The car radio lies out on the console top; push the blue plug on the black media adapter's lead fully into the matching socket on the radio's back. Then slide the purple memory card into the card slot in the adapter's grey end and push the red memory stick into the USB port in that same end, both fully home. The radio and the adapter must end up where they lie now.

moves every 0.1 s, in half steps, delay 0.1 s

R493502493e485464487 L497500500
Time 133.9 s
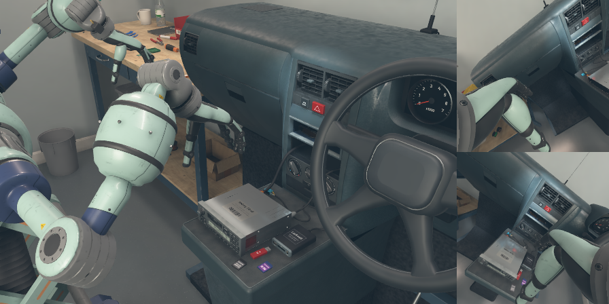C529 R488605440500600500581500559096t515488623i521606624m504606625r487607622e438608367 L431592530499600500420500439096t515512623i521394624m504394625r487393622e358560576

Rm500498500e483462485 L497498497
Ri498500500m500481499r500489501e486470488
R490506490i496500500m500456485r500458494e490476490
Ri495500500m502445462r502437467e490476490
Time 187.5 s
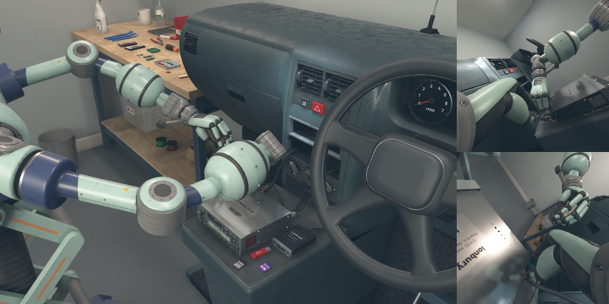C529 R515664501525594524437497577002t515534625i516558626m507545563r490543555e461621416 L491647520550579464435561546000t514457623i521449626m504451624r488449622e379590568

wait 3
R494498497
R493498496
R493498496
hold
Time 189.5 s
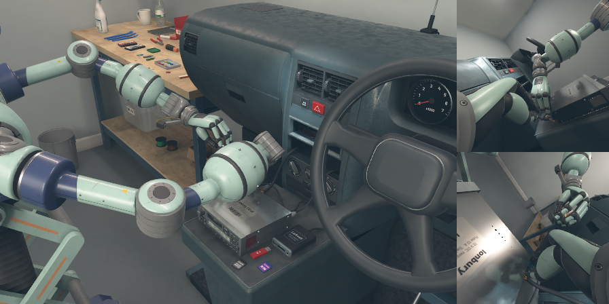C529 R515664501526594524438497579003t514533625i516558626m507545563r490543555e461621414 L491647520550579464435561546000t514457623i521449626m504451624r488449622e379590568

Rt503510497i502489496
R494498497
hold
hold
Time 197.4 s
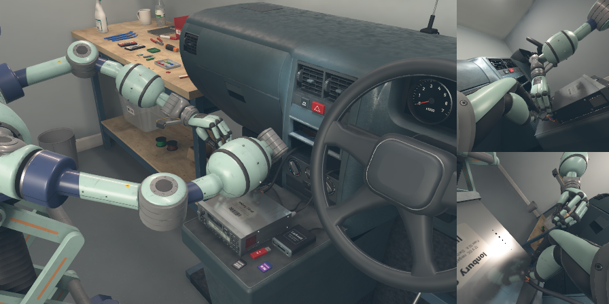C529 R513664500519596520436496577003t515533625i516558627m507545564r490542557e462620417 L491647520550579464435561546000t514457623i521449626m504451624r488449622e379590568

hold
Rt500500499i500501499
Rt500499500i500502500
Rt501495500i500506500
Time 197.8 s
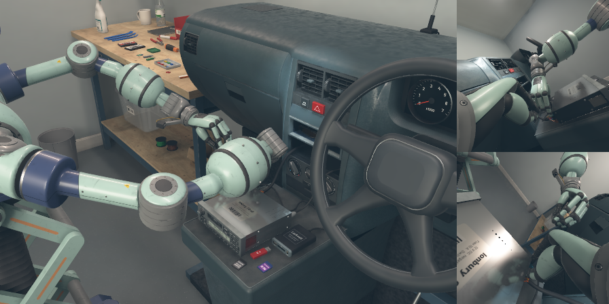C529 R513664500519596520436497577006t514531625i516559626m507545564r490542557e462620417 L491647520550579464435561546000t514457623i521449626m504451624r488449622e379590568

Rt501494499i499506499m500498504r500499504
Ri499503499m500499503r500499505
Rm500497505r500499506
Rm500498504r500499505
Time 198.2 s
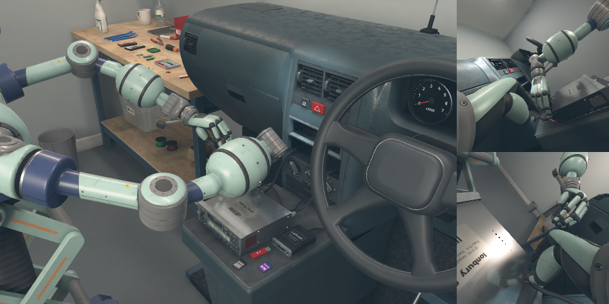C529 R513664500519596520436497577013t515526624i515565625m507544568r490541561e462620417 L491647520550579464435561546000t514457623i521449626m504451624r488449622e379590568

Rt501500500
Rt501501500i500499500m500500502
Rm500501502r500500501
Rt500502500
R499498499
R503498503t500502500m499501501
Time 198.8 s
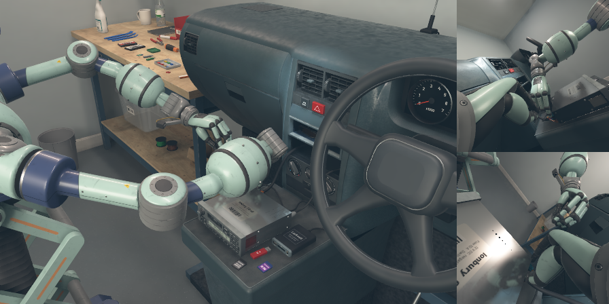C529 R513664500519596520436497577011t515527624i515564626m507542572r490540566e462620417 L491647520550579464435561546000t514457623i521449626m504451624r488449622e379590568

R505498506m499501501
R504498507t500501500m500501501
R504498504t500502500m500501501
R503498503
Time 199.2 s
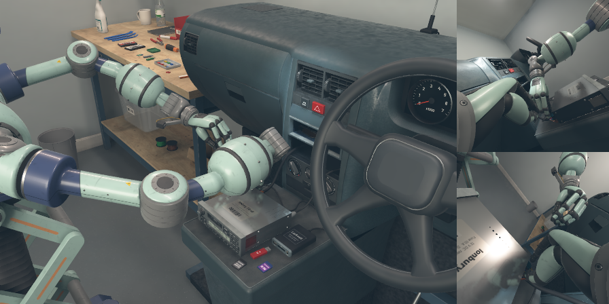C529 R515664502519596520436496577010t515528624i515564626m506543573r490540566e462620421 L491647520550579464435561546000t514457623i521449626m504451624r488449622e379590568

R501500501
hold
R496498498
hold
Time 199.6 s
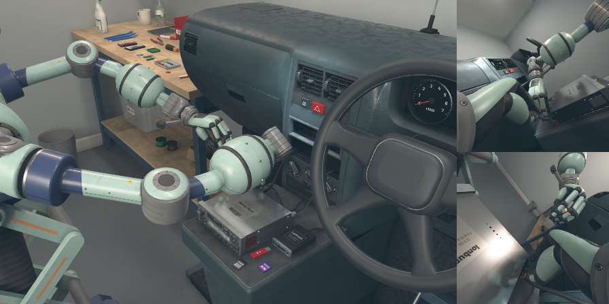C529 R516664502519596520436496577009t515530624i515564626m506544574r490540566e462620422 L491647520550579464435561546000t514457623i521449626m504451624r488449622e379590568

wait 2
R496502498
R496506498
R494506497
hold
